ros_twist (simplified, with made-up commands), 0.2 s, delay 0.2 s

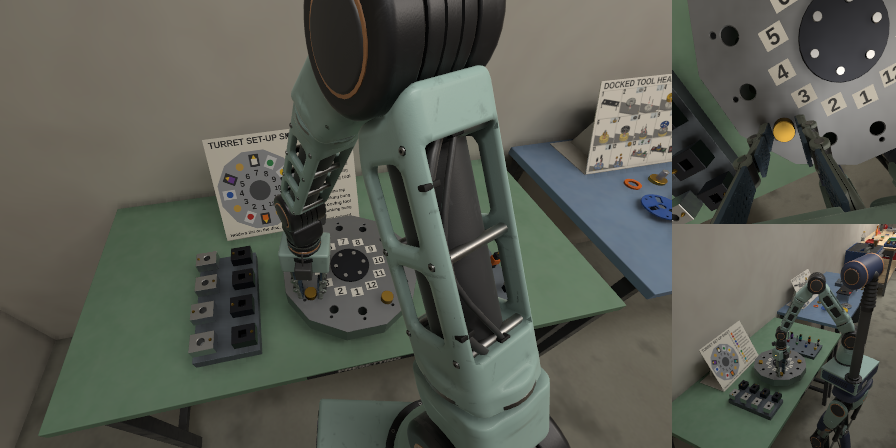R 353 209 73, 0 0 -100, -1 -100 0, 34. Base. Camera -2 138 724, 65 2 -76, 3 -100 0

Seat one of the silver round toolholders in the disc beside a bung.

twist: {linear: {x: 0.000, y: 0.000, z: 0.007}, angular: {x: 0.00, y: 0.00, z: 0.00}}
gripper: {position: 0.040}
cmd_vel: {linear: {x: 0.000, y: 0.000}, angular: {z: 0.00}}
